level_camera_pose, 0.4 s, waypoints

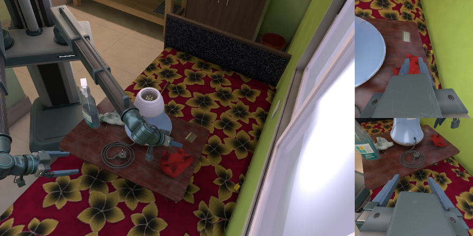R -320 903 520, 64 62 46, 58 1 -81, 80. L 91 930 653, 58 73 35, 78 -38 -50, 24. Camera 1245, 8 75 65, 99 -10 0
R420726380564562546558501419080 L523733413558573535578462450024

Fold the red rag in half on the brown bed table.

L514741415540588527567492426024
